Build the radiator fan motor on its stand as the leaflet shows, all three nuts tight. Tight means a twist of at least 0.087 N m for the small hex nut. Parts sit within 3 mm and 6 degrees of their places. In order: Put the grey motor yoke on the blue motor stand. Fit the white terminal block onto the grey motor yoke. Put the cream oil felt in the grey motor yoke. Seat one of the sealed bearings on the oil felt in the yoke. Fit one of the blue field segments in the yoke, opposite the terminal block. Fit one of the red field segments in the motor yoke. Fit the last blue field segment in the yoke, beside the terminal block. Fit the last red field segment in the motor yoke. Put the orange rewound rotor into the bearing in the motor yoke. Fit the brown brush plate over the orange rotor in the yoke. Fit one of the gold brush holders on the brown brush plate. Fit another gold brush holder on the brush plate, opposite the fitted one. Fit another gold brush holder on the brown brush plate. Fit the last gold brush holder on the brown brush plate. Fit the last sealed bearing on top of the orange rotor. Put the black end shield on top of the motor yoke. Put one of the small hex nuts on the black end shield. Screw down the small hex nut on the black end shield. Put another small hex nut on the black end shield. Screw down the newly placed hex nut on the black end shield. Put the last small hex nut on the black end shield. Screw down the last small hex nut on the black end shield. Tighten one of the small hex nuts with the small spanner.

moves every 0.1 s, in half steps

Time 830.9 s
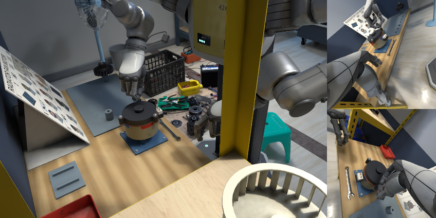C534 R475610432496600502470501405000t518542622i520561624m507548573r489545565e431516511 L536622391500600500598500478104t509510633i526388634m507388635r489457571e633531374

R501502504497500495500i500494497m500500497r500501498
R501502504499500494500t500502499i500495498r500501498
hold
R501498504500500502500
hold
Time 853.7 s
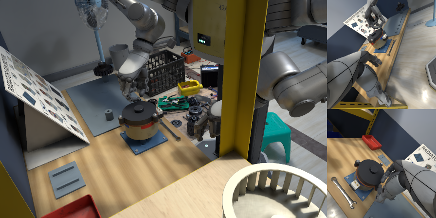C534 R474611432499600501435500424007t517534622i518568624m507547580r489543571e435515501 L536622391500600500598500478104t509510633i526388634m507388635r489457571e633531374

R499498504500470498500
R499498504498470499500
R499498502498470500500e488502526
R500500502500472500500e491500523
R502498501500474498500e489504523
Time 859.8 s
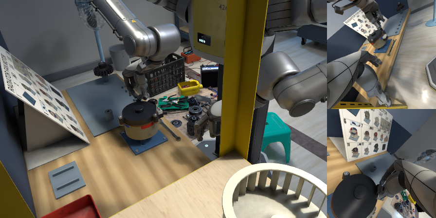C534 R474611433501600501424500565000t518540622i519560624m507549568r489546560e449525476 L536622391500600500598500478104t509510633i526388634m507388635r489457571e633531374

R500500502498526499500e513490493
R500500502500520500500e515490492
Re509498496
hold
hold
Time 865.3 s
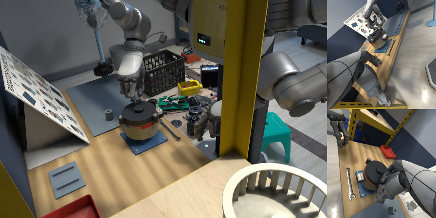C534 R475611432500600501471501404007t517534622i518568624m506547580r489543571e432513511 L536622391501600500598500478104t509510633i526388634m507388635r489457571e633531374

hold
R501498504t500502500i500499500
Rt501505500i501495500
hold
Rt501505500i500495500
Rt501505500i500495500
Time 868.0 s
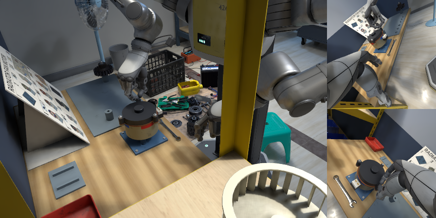C534 R474611432500600501436500424000t518541623i519561624m507548568r489547561e437512502 L536622391501600500598500478104t509510633i526388634m507388635r489457571e633531374

R500500502500532500500e516502467
R499500502500534500500
R501500504500534500500
R501500504500534500500
R501500504502534500500
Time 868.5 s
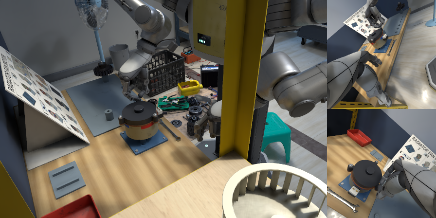C534 R474611432500600500415501448000t518541623i519561624m507548568r489547561e441513494 L536622391501600500598500478104t509510633i526388634m507388635r489457571e633531374

R501500504502534500500
R501500504500536500500
R501500504500536502500
R501500504500536502500
R501502504500534500500
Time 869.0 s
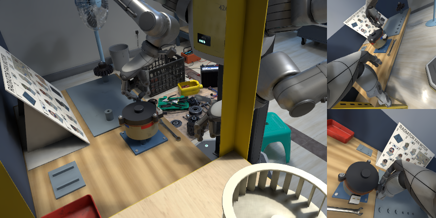C534 R474611433500600501402500479000t518541622i519561624m507548568r489547561e445514487 L536622391501600500598500478104t509510633i526388634m507388635r489457571e633531374

R501502504500534500500
R501502504500536500500
R501502504500536500500
R501502504500534500500e512508481
R501502504500534500500
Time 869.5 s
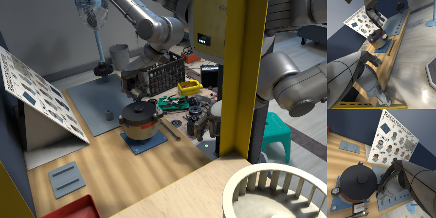C534 R474611433500600500401500512000t518541622i519561624m507548568r489547561e449516481 L536622391501600500598500478104t509510633i526388634m507388635r489457571e633531374

R501502504500534500500
R501502504500534498500
R501502504500532498500
R501502504500532500500
R501502504500532500500
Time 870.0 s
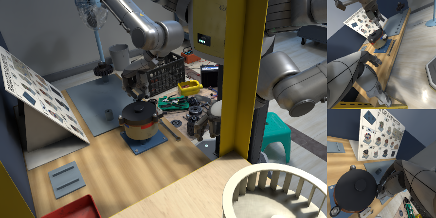C534 R474611433500600500410500543000t518541622i519561624m507548568r489547561e450519478 L536622391501600500598500478104t509510633i526388634m507388635r489457571e633531374

R501502504500532500500
R501500504500530500500
R501500504500530498500
R501500504500528498500
R501500504500528500500
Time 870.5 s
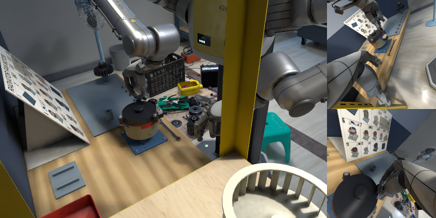C534 R474611433501600500425501567000t518541623i519561624m507548568r489547561e450522476 L535622391501600500598500478104t509510633i526388634m507388635r489457571e633531374

R500500502500526500500
R500500502500514500500
hold
hold
Rt501504499i501497499
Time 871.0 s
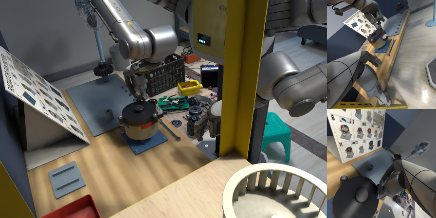C534 R474611433501600500432500573000t518541623i519561624m507548568r489547561e450524475 L536622391500600500598500478104t509510633i526388634m507388635r489457571e633531374

Rt500499500i500499500
Ri500501500
hold
Rt500498500i500502500
R501500504i500502500
Rt499495500i499506500m500500501
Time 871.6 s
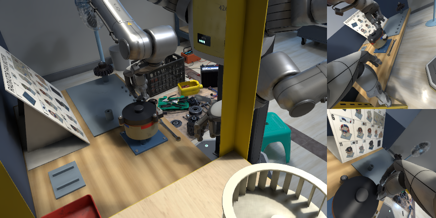C534 R474611433501600500432500573000t518539623i519563624m507548568r489547561e450524475 L536622391501600500598500478104t509510633i526388634m507388635r489457571e633531374

Rt499494500i499506500m500499506r500498505
Ri499504500r500497507
Rt500498500m500500507r500497507
R499498502500494500500m500500506r500499506
R499498502500484500500m500500505
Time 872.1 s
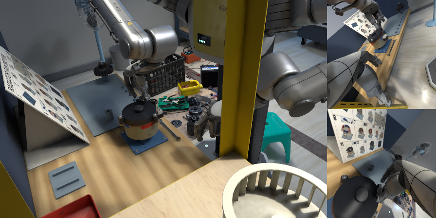C534 R474611433501600500429500571008t517534623i518568624m507547577r489543569e450524475 L536622391501600500598500478104t509510633i526388634m507388635r489457571e633531374

R501498504500476500500
R501498504500472500500m500500502r500500501
R499498504498472500500e503486503
R499498504498470500500
R499498502500470500500
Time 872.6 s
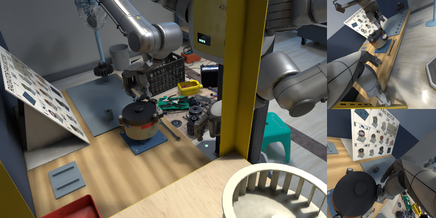C534 R474611433501600500413500549007t517534622i518568624m507547580r489543571e450520477 L536622391500600500598500478104t509510633i526388634m507388635r489457571e633531374

R499500502500468500500
R501498504500468500500
R501498504500468500500
R500498502500468500500
R499498502500466500500
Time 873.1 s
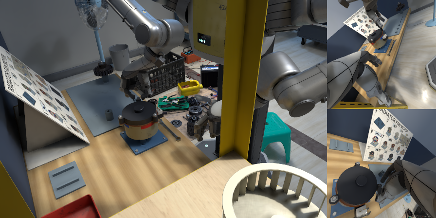C534 R474612433501600501402500520007t517534622i518568624m507547580r489543571e449518479 L536622391500600500598500478104t509510633i526388634m507388635r489457571e633531374

R501498504498466500500
R501498504498466500500
R499498502500466500500
R499498502500466500500
R499498502500466500500
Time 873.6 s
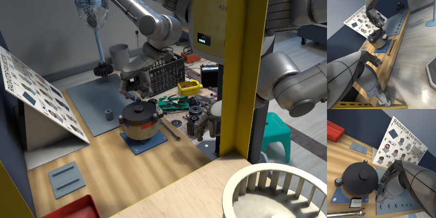C534 R474611433500600501401500487007t517534622i518568624m507547580r489543571e447515484 L536622391500600500598500478104t509510633i526388634m507388635r489457571e633531374

R499498502500464500500
R501498504498464500500
R501498504498466499500e488492526
R500498502500466498500
R499496502500466500500
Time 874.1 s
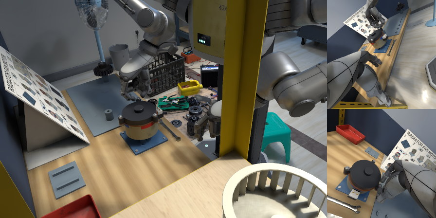C534 R474611433500600501411501455007t517534622i518568624m507547580r489543571e443513491 L536622391500600500598500478104t509510633i526388634m507388635r489457571e633531374

R499498502500466500500
R499498504500466500500
R499498504498466500500
R501498504498468499500
R500500502500468498500
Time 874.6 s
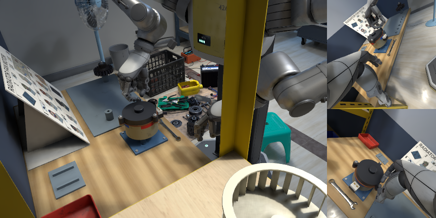C534 R474611432500600501430501429007t517534622i518568624m507547580r489543571e438513499 L536622391500600500598500478104t509510633i526388634m507388635r489457571e633531374

R500500502500468500500
R499498502500468500500
R499498502500470498500
R499498502498470499500e486502528
R499498502498472499500
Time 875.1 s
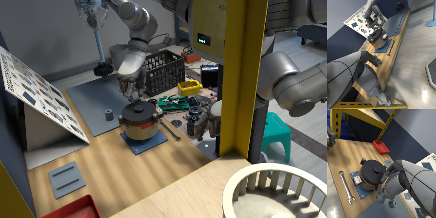C534 R474611432499600501454501411007t517534622i518568624m507547580r489543571e434514507 L535622391500600500598500478104t509510633i526388634m507388635r489457571e633531374

R500498502500472500500
R500498502500472500500
R501498504500480498500
R499498504500492498500
hold
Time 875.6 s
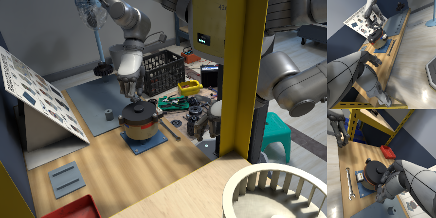C534 R474611432500600501470501404007t517534622i518568624m507547580r489543571e432514512 L535622391501600500598500478104t509510633i526388634m507388635r489457571e633531374

hold
Rt500502500i500498500
Rt501505500i501494500
Rt501505500
Rt501505500i501494500
Rt501506500i500494500
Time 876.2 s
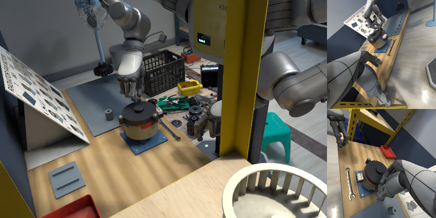C534 R474611432500600501470501405000t518540623i519562624m507547580r489543571e432514512 L536622391501600500598500478104t509510633i526388634m507388635r489457571e633531374

Rt501505500i500494500
Rt500501499i500498499
Rt501504498i501496497
Rt500506497i501495496m500500497r500500497
Rt501506498
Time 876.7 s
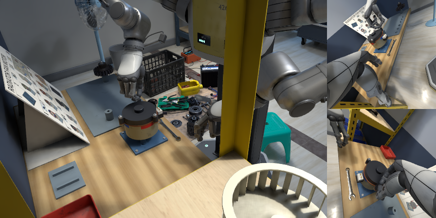C534 R474611432500600501470501405000t518541622i519560624m507547578r489543569e432514512 L535622391501600500598500478104t509510633i526388634m507388635r489457571e633531374

Rt501507498i501494497m500500496r500500497
Rt500506498m500500497r500500497
Rt500504499i500496499m500500497r500500497
Rm500500497r500501497
hold
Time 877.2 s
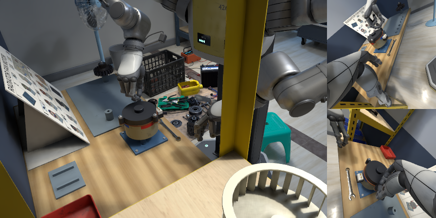C534 R474611432500600501470501405000t518541623i519560624m507547573r489544565e432514512 L536622391501600500598500478104t509510633i526388634m507388635r489457571e633531374

R500500502500510500500i501496498
R500500502500522500500t500505498
R501502504500528500500t500505498
R501500504498530500500t501506498i501495498m500501499r500501499
R501500504500530500500i501494497m500501498r500501498
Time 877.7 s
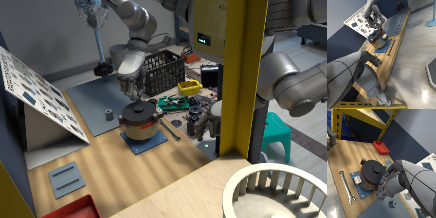C534 R474611432500600501450501413000t518541623i519560624m507548572r489545564e433514507 L536622391501600500598500478104t509510633i526388634m507388635r489457571e633531374

R501500504500530500500t501507497m500500497r500501498
R501500504500532502500t501507497m500500497r500501498
R501500504500532502500t501507497r500501498e520496464
R501500504500532500500t501507497m500501498e520496466
R500500502500534500500
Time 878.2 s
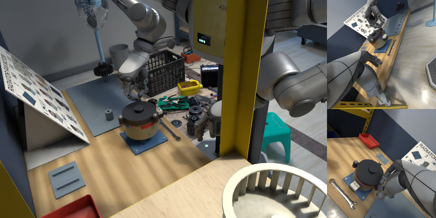C534 R474611433500600501426501432000t518541623i519560624m507548568r489546561e438513499 L536622391501600500598500478104t509510633i526388634m507388635r489457571e633531374

R500500502500534500500
R500500502500534500500
R500502502500534500500
R500502502500534500500
R500500502500534500500
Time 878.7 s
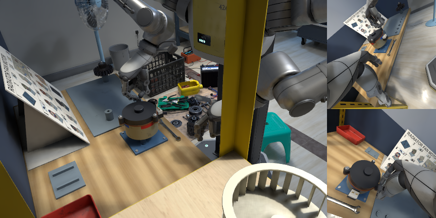C534 R474611433501600501408501460000t518541622i519560624m507549568r489546561e442514491 L536622391501600500598500478104t509510633i526388634m507388635r489457571e633531374

R501500504500534500500
R501500504500534500500
R501500504500536500500
R500500502500536500500
R500500502500534500500
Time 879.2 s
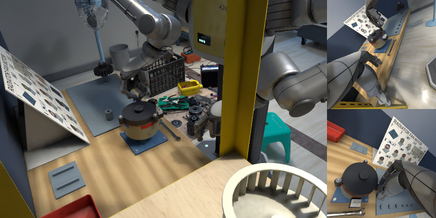C534 R474611433501600501400501492000t518541622i519560624m507549568r489546561e446516485 L536622391501600500598500478104t509510633i526388634m507388635r489457571e633531374

R502500501500534500500
R500500502500536500500
R500500502500534500500e514508480
R502500501500534500500
R500500502500534500500
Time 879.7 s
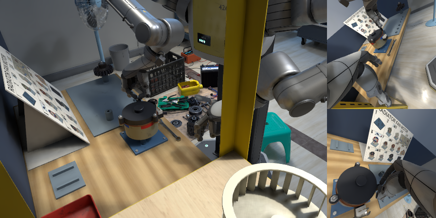C534 R474611433501600501403501526000t518541622i519560624m507549568r489546561e449518480 L536622391501600500598500478104t509510633i526388634m507388635r489457571e633531374

R500500502500532500500
R500500502500532500500
R500500502500532500500
R500500502500530500500
R500500502500530500500
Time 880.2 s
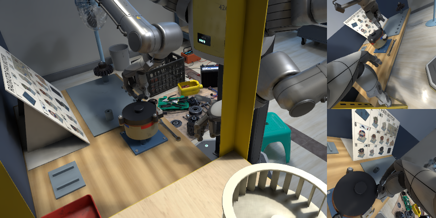C534 R474611433501600501415500553000t518541622i519560624m507549568r489546561e450521477 L536622391501600500598500478104t509510633i526388634m507388635r489457571e633531374

R500500502498530500500
R500500502498528500500
R500500502500526500500
R499500502500524498500
R499500502500516498500
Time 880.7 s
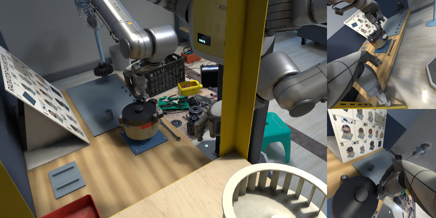C534 R474611433501600500431501573000t518541622i519560624m507549568r489546561e449524476 L536622391500600500598500478104t509510633i526388634m507388635r489457571e633531374

hold
hold
hold
Rt500505498i500496498
Rt500502499i500498499
Rt500499500i500501500
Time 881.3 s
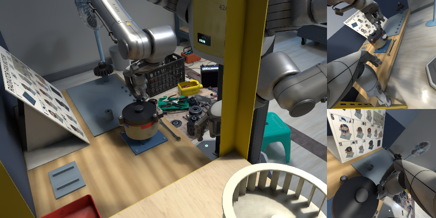C534 R474611433501600500432501573000t518541622i519560624m507549568r489546561e449525475 L536622391500600500598500478104t509510633i526388634m507388635r489457571e633531374

hold
Rt500499500i500502500
Rt500498500i500502500
Rt500496500i500503500
Rt499494500i499506500m500499504r500499503
Rt499496500i499505500m500499506r500498506
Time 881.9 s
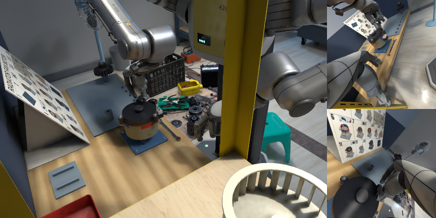C534 R474611433501600500432501573004t517536622i519564624m507548569r489546561e449525475 L536622391501600500598500478104t509510633i526388634m507388635r489457571e633531374

Rm500500506r500497507
R501500504500498500500m500500507r500498507
R500500502500488500500m500500506
R500500502500478500500m500500502r500500503
R501498504498474500500m500500502
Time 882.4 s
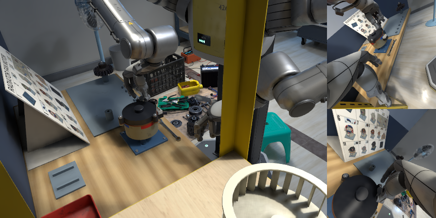C534 R474612433501600501426501567007t517534622i518568624m507548578r489543571e449524476 L535622391501600500598500478104t509510633i526388634m507388635r489457571e633531374

R501498504498472500500
R499496504500470500500
R499496502500470500500m500500501
R500498502500470500500
R501498504500468500500e503486505
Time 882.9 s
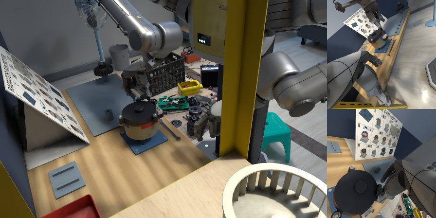C534 R474612433501600501410501544007t517534622i518568624m507547580r489543571e449521478 L536622391501600500598500478104t509510633i526388634m507388635r489457571e633531374

R501498504498468500500
R501498504498468500500
R499498502500466500500
R499498502500466500500
R499498504500466500500
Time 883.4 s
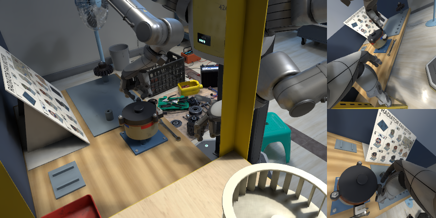C534 R474612433501600501401501513007t517534622i518568624m507547580r489543571e448518481 L536622391501600500598500478104t509510633i526388634m507388635r489457571e633531374

R499498504500466500500
R501498504498466500500
R500498502498466500500
R499498502500466500500
R499500504500466500500
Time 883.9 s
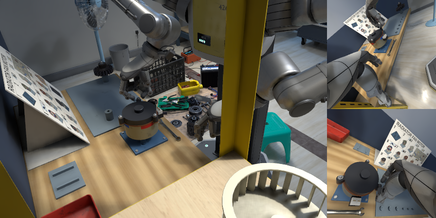C534 R474611433500600501402501480007t517534622i518568624m507547580r489543571e445515486 L536622391500600500598500478104t509510633i526388634m507388635r489457571e633531374

R499500504500466500500
R500498502500464500500
R500498502498466499500
R499498504498466499500
R499498504500466500500e487494530
